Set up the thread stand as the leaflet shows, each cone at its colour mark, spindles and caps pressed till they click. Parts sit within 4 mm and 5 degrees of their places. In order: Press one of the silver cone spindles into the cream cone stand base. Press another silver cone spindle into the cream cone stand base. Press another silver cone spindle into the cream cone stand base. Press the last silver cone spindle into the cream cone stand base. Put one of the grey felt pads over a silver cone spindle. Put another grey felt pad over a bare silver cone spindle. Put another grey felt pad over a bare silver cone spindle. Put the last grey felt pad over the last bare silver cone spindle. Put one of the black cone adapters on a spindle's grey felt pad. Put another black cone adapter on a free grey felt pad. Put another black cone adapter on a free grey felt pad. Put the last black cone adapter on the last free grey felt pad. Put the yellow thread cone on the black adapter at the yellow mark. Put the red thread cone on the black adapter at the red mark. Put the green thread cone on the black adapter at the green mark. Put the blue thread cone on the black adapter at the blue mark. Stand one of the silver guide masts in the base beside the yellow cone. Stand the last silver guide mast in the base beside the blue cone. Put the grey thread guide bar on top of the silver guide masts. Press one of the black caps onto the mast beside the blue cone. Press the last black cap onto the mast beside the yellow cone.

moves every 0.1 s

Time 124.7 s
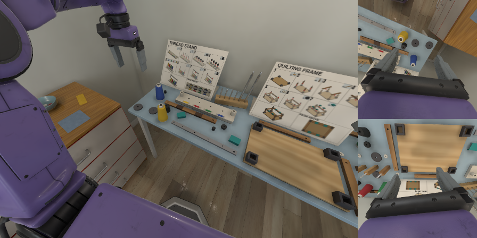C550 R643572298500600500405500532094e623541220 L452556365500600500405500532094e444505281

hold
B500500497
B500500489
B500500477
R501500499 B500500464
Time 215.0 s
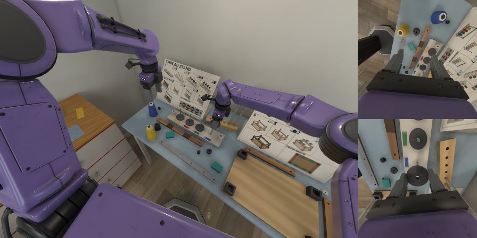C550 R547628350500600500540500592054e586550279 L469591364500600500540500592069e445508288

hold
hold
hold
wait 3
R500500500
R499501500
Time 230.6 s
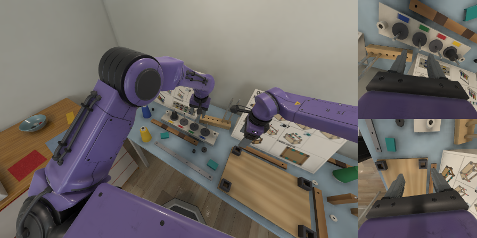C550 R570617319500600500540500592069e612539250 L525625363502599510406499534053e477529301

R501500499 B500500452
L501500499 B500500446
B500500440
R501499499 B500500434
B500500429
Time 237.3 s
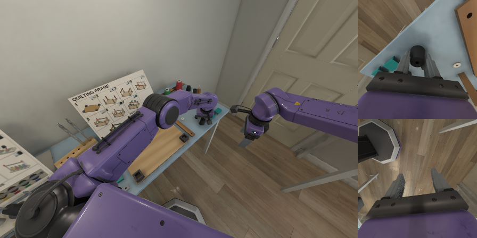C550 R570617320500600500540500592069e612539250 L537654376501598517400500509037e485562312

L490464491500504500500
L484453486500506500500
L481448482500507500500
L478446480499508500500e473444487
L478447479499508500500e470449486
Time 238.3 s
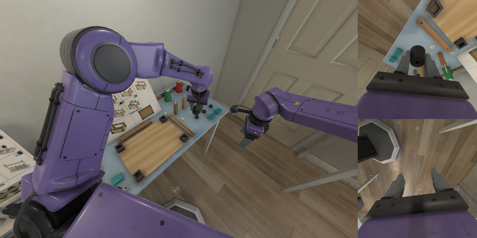C550 R570617320500600500540500592069e612539251 L521612362506598517404500530037e465521300

L495489496
hold
hold
hold
hold
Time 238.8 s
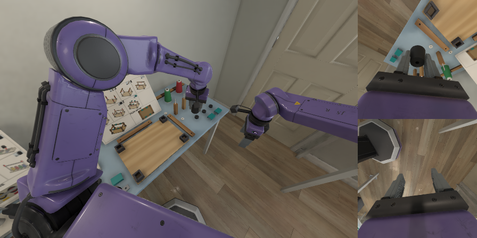C550 R570617320500600500540500592069e612539250 L520609361506598516405500530037e463519299

R505495498
R512490496
R523482492
R531476489
R535473488
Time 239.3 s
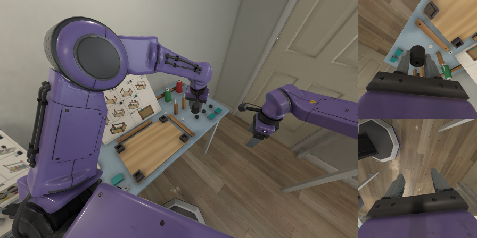C550 R577611317500600500540500592069e615537244 L520609361506598516405500530037e463519299

R534473488
R528477491 L500500500
R521483494
R512491496
R505496498
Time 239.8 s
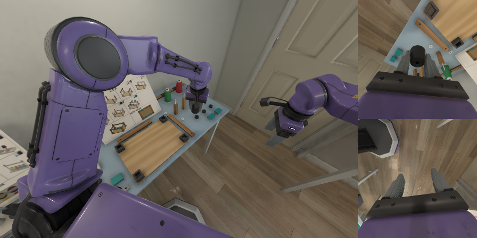C550 R589602313500600500540500592069e618536235 L520609361506598517405500530037e463519299

hold
hold
hold
B504500502
B515500507
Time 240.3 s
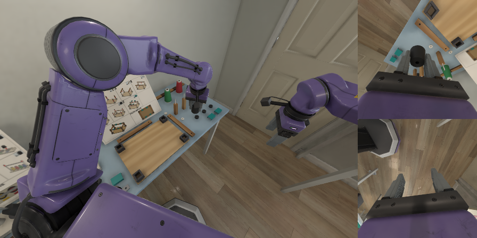C550 R589602313500600500540500592069e618536236 L520609361506598517405500530037e463519299

B531500514
B545501521
B554501526
R500502505 B556501526
R499500501 B552501524
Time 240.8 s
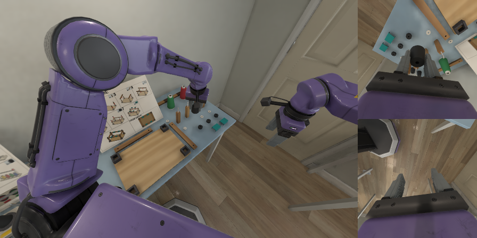C550 R589602313500600500540500592069e619536238 L520609361506598516405500530037e463519301

B542501521
L498497496 B527501513
R499498496 L499497496 B511500505
B502500504
B499500510
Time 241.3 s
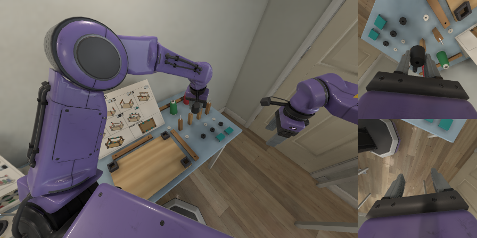C550 R589602313500600499540501592069e618536234 L520610361506599516405501530037e463519297

B499500518
B500500527
R498501503 L498502503 B500500535
B500500541
B500500547
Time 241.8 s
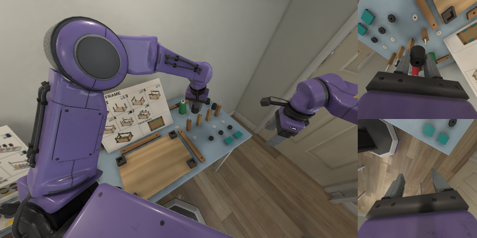C550 R589602313500600500540500592069e618536235 L520609361506598516405500530037e463519298

R499499499 L499499499 B500500553
B500500560
B500500565
L499500501 B500500570
R499499500 B500500574
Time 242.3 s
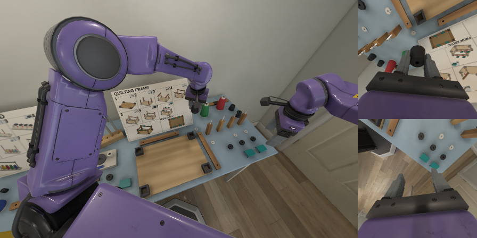C550 R589602313500600500540500592069e618536235 L520609361506598516405500530037e462519298

L498499499 B500500577
R499499500 B500500580
B500500583
B500500585
B500500586
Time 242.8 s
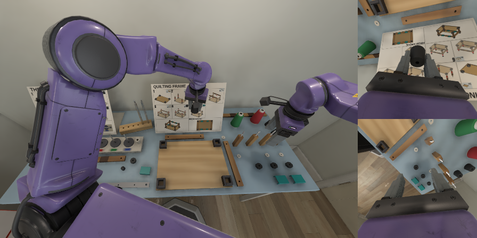C550 R589602314500600500540500592069e618536235 L519609361506598517405500530037e462519299

B500500586
B500500586
B500500585
B500500584
B500500582
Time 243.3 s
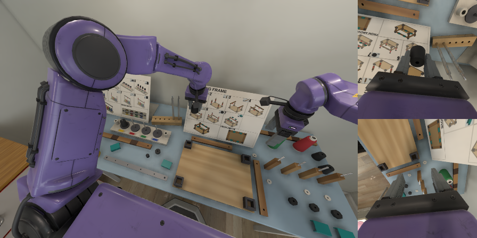C550 R589602314500600500540500592069e618536235 L519609361506598516405500530037e462519299

B500500578
B500500574
B500500570
B500500566
B500500560
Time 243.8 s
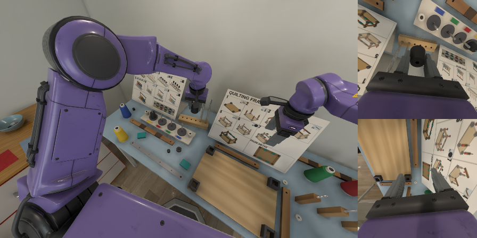C550 R589602314500600500540500592069e618536236 L519609361506598517405501530037e462519299

R500500499 B500500554
L501500499 B500500548
B500500542
R501500499 B500500535
L501499500 B500500528
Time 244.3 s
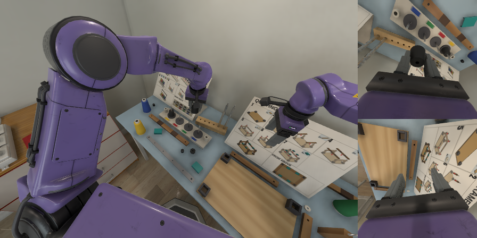C550 R589602313500600500540500592069e618536235 L520609361506598517405501530037e463519299

B500500520
B500500512
R501500499 L502500499
hold
hold
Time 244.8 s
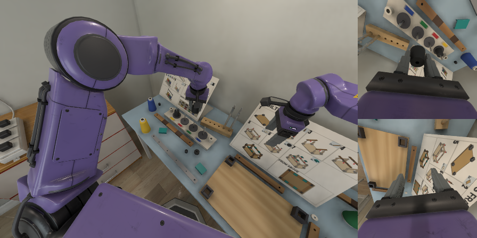C550 R589602313500600500540500592069e618536235 L520609361506598517405500530037e463519299

hold
hold
hold
L495505505500501500500
L490511512500503500500
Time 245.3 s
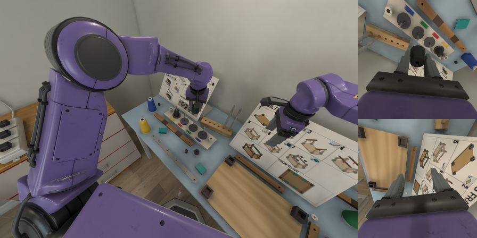C550 R589602313500600500540500592069e618536235 L520609361506598517405500530037e463519299

L481521522500505500500
L475528529500506500500
L474532530500506500500
L478530526500505500500
L485523516
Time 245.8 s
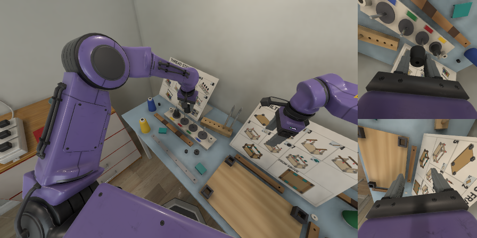C550 R589602313500600500540500592069e618536235 L510622373507599515408501539037e459527308

L493516508501502500500
hold
L500503500
hold
hold
hold
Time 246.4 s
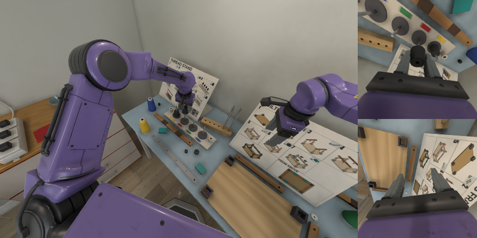C550 R589602313500600500540500592069e618536235 L508626375507598516409500540037e458529310

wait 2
L499500500
L498501501
L498502501
L499504501
L500506500
